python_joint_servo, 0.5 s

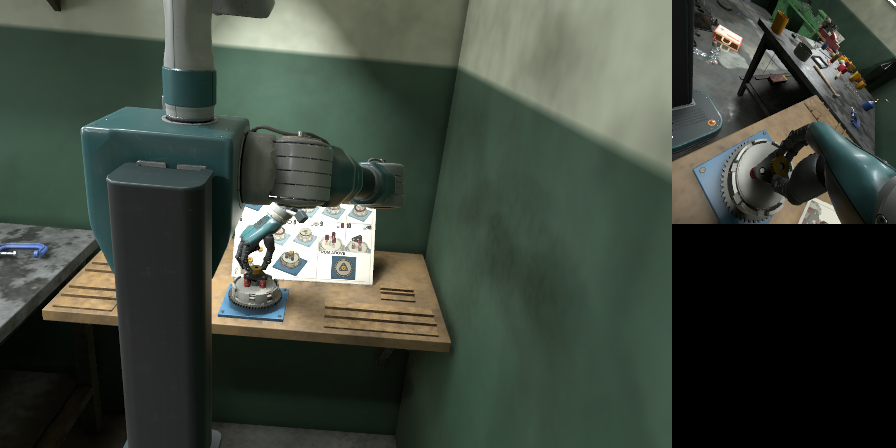R joints 71 32 -96 74 116 -63 -86, 517 -50 107, 1 -2 -100, -41 91 -2, 24, tips 14 28 124, 23 67 125, 6 67 125, -10 42 56, -22 42 51. Torso joints 842. Base. Camera -720 -205 757, 92 -3 -38, 0 -100 9
arm.servo_j([1.235, 0.564, -1.668, 1.290, 2.030, -1.091, -1.495])
arm.gripper.move(0.024)
arm.move_thumb(0.014, 0.028, 0.124)
arm.move_index(0.023, 0.067, 0.125)
arm.move_middle(0.006, 0.067, 0.125)
arm.move_ring(-0.010, 0.042, 0.056)
arm.move_little(-0.022, 0.042, 0.051)
torso.move(0.842)
base.move(0.000, 0.000, 0.000)

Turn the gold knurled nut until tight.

arm.servo_j([1.378, 0.718, -1.946, 1.637, 1.623, -0.477, -0.411])
arm.gripper.move(0.009)
arm.move_thumb(0.016, 0.042, 0.120)
arm.move_index(0.023, 0.061, 0.123)
arm.move_middle(0.006, 0.059, 0.122)
arm.move_ring(-0.011, 0.043, 0.055)
arm.move_little(-0.021, 0.042, 0.050)
